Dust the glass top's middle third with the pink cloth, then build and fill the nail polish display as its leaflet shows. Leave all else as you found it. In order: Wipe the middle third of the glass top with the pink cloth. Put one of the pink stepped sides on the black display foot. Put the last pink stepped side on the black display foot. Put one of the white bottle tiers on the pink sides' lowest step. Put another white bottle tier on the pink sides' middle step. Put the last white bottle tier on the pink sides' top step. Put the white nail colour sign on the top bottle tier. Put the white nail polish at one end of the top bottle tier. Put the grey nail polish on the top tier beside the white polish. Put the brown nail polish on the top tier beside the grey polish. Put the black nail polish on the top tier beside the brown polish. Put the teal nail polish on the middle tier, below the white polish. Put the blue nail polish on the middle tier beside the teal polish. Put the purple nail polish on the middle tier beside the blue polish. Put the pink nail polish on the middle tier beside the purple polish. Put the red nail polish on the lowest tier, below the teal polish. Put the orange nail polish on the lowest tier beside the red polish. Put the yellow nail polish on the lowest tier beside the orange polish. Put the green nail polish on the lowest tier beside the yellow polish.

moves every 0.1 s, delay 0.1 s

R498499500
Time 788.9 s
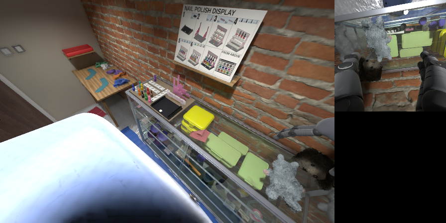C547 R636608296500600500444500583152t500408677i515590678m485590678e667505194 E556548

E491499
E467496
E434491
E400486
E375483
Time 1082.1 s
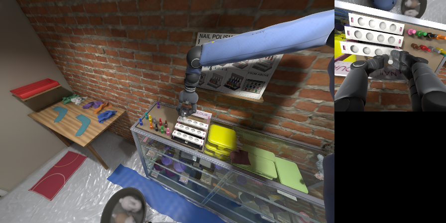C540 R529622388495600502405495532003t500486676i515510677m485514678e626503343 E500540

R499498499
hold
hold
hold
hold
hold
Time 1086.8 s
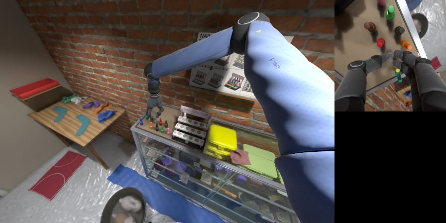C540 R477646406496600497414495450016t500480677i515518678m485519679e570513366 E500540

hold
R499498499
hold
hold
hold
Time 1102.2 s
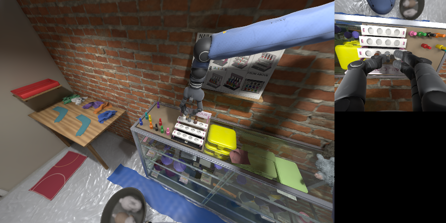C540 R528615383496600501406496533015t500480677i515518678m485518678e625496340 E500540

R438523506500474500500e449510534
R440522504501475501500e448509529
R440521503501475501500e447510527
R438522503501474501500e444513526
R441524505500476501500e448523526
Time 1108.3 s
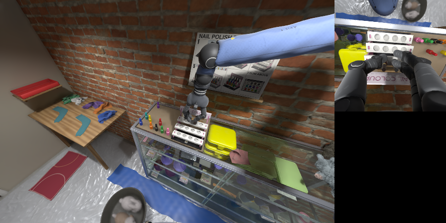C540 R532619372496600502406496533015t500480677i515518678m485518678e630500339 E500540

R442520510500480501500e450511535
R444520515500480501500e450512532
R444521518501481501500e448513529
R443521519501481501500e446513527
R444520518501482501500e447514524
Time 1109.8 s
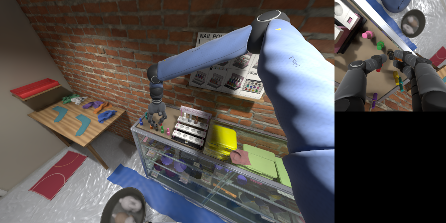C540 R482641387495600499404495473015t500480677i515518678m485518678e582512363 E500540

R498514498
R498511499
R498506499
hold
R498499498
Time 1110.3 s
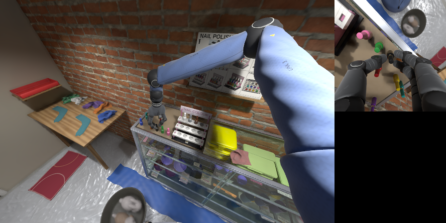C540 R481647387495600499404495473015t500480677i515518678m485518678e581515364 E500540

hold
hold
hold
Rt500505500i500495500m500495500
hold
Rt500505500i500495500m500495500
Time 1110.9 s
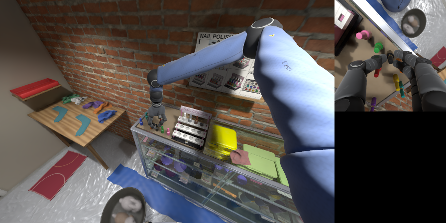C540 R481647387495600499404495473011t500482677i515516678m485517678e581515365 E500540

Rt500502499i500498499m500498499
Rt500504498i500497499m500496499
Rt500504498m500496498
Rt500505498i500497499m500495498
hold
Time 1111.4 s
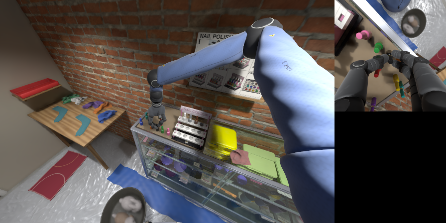C540 R481647387495600499404495473005t500485676i515512677m485515678e581515365 E500540

R499493499
R499482499
R501468497500501500500e504480493
R505456495500503499500m500495498e509472489
R513451490500505499500e519473486
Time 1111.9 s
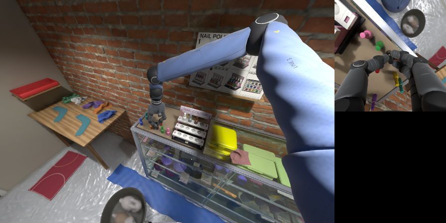C540 R482638386495600499404495474004t500486676i515510677m485515678e584507361 E500540

R523453483500509500500e532475482
R535462477500512500500e542480480
R544472472499515500500e549488479
R549482470499517500500e552494478
R549487469499517499500
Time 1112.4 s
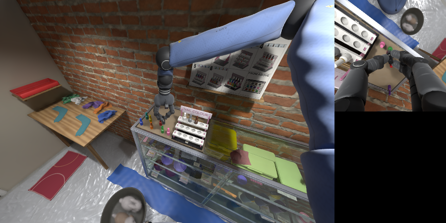C540 R499618376494600501400494494004t500486676i515510677m485515678e607497351 E500540

R550489469499518499500
R551489470499518499500e555501471
R553489478499518499500e556500467
R555490489499519499500e554504466
R557491503499520499500e551508466
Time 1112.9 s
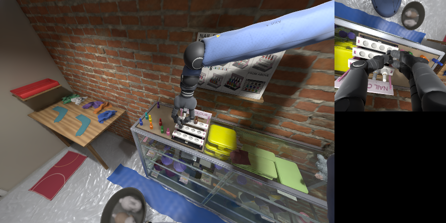C540 R530612364495600503405494530004t500486676i515510677m485515678e634497335 E500540

R555492515499519499500e544510469
R550496523499517499500e536511474
R543503524500515499500e527513482
R531510520500511499500e518514490
R516516512e510514498
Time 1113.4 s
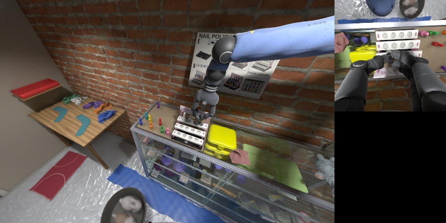C540 R553612373495600503417494555004t500486676i515510677m485515678e651503323 E500540

R505515504
R500507501
hold
hold
hold
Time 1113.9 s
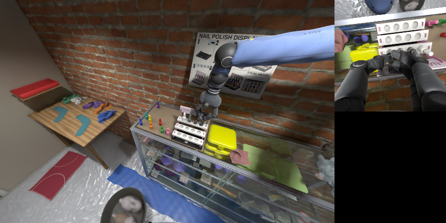C540 R556617375496600503418495557004t500486676i515510677m485515678e651505323 E500540

hold
hold
R498501500
R497502501
R497503501
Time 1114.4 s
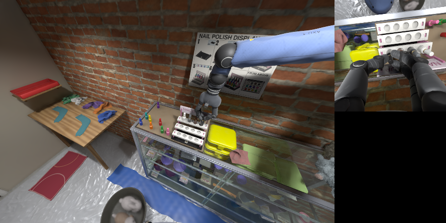C540 R555618376496600503418495557004t500486676i515510677m485515678e651505324 E500540

R498504501
R498504500
R498504499
R499504499
R499504499
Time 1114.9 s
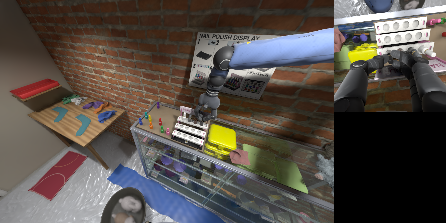C540 R555621377496600503418495557004t500486676i515510677m485515678e651507325 E500540

R499504498
R498504498
hold
R499498499
hold
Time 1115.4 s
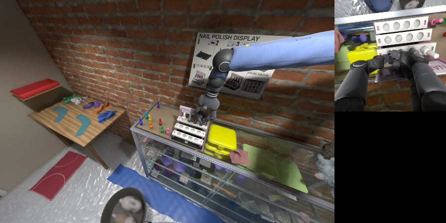C540 R555622377496600503418495557003t500486676i515510677m485515678e651508326 E500540

hold
hold
Rt500503499m500494498
hold
Rt500502500m500496499
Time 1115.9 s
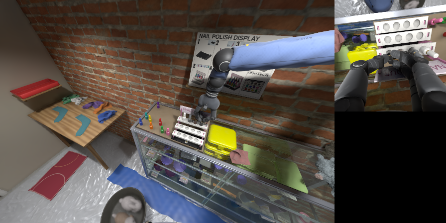C540 R555622377496600503418495557004t500486676i515510677m485515678e651508326 E500540

Rt500501500m500499500
Rt500499500i500501500m500501500
Rt500498500i500503500m500503500
Rt500497499i500504500m500503499
Rm500503500
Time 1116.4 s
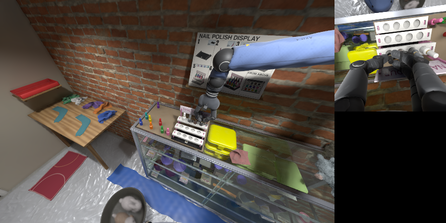C540 R555622377496600503418495557009t500483676i515513676m485517678e651508326 E500540

hold
Rt500499500
R498495498
R498486498
R496476499i500502501m500499500
R491468500500499500500t500498501i500503501e493477494
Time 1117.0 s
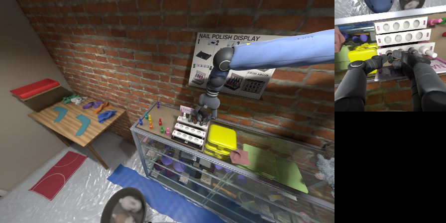C540 R555619376496600503418495557011t500482675i515514677m485519678e651506324 E500540

R480471501500498500500i500504501m500499500e480467500
R460489503500495499500m500501500e467477518
R444507506500493499500m500501500e457493534
R436517509500491500500e452502540
R438516512500491500500e453505537
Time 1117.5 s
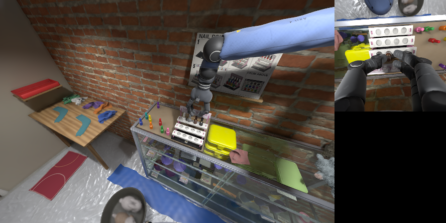C540 R537613379496600503413495550015t500481676i515518678m485519678e631496336 E500540

R441516514500491501500e452507534
R443516518501492501500e451509532
R445516523501492501500e451511530
R444516528501491501500e448514529
R445516531501491501500e447515526
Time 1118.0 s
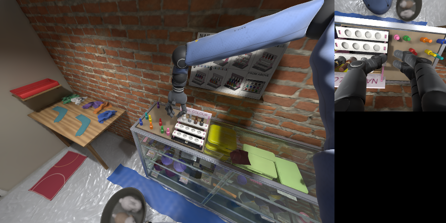C540 R507622389496600501407496536015t500481676i515518678m485519678e603499353 E500540

R446517531501492501500e447515523
R447516531501492500500e448520522
R447516531501491500500e449526521
R447516531501491501500e447525518
R448516530502492501500e446520513
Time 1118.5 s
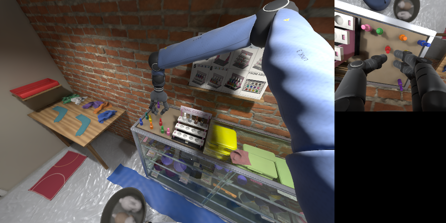C540 R479632405496600500402496520015t500481676i515518678m485519678e574509364 E500540

R451515528502492501500e445518510
R457514525502493500500
R470514518502495500500
R484512509
R495507504
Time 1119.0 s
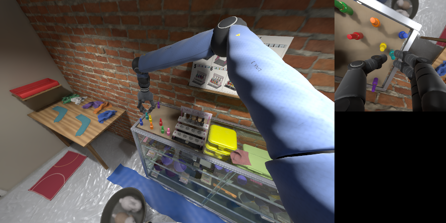C540 R459640418496600500400496508015t500481676i515518678m485519678e553516367 E500540

R499501500501500501500
R501498499
hold
hold
R497505499
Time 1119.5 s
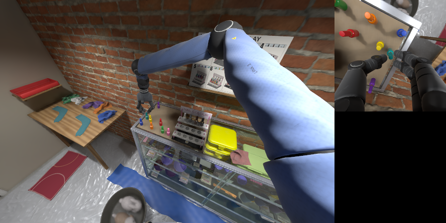C540 R458641418495600501400495508015t500481676i515518678m485519678e552517367 E500540

R497511498
R498514498
R499512498500499500500
R500507498
hold
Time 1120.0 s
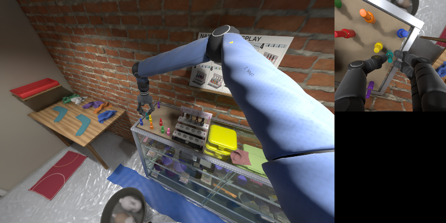C540 R458648418495600500400495507015t500481676i515518678m485519678e552521368 E500540

hold
hold
hold
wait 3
R499499498
hold
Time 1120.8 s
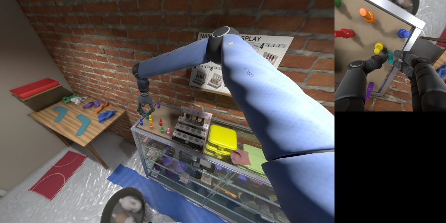C540 R458647418495600501400495507015t500481676i515518678m485519678e552521368 E500540

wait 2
Rt500504500i500496500m500495500
hold
Rt500504500i500496500
Rt500501500i500499500m500499500
Rt500503499i500498500m500497499
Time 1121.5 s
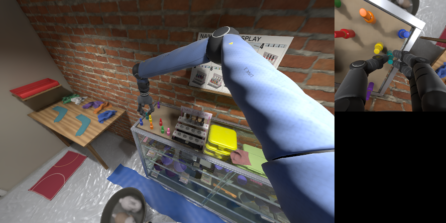C540 R458647418495600501400495507008t500484677i515514678m485515678e552521368 E500540

Rt500504498i500498499
Rt500502499i500500499m500498499
Ri500499500m500497499
R499492499
R499481499t500502500e497489497
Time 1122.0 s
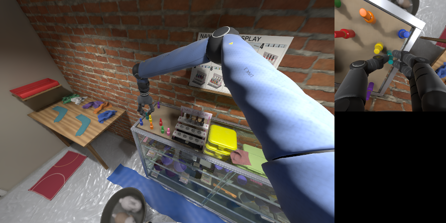C540 R458647418495600500400495507006t500485676i515513677m485515678e552520368 E500540

R502466497500501500500
R506454493
R517449487500503500500
R530455479499505499500t500503499i500499500m500496499e535471489
R542468472499506499500t500504498i500499499e546477489
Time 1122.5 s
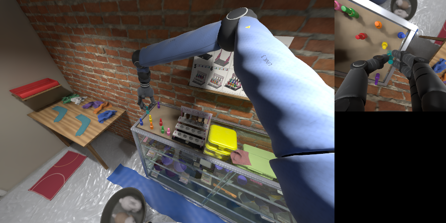C540 R465625413495600501401495512006t500485676i515512678m485515678e563506363 E500540

R549481468499507500500i500498499m500495498e553487490
R552491466499508500500t500505498m500494498e558494490
R553495465499508499500t500504499e556497488
R552495465499508499500e556498486
R552495464499508499500i500499500e557499483
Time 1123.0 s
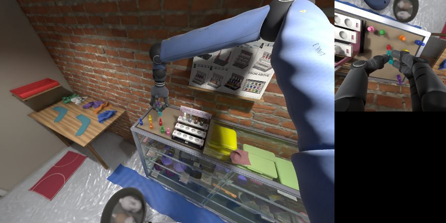C540 R492619396495600502403494525004t500486676i515511677m485515678e593500356 E500540

R552495463499509500500e556499480
R553495463499509499500e556499477
R551497467499508499500e552502477
R547503470498507499500e547507479
R535511479498505499500e535511486
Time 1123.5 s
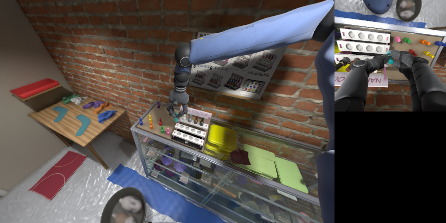C540 R519618380495600503408494539003t500486676i515510677m485515678e621500345 E500540

R518518492e518514497
R505517500499501499500e506512503
R499509501
hold
hold
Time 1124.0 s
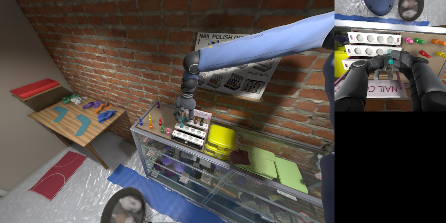C540 R524625378496600502409495542003t500486676i515510677m485515678e625504344 E500540

hold
hold
hold
R498501500
R497503500
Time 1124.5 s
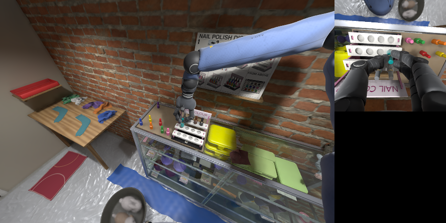C540 R524625378496600502409495542003t500486676i515510677m485515678e625504344 E500540

R497503500
R497503500
R498503499
R499504499
R499505499
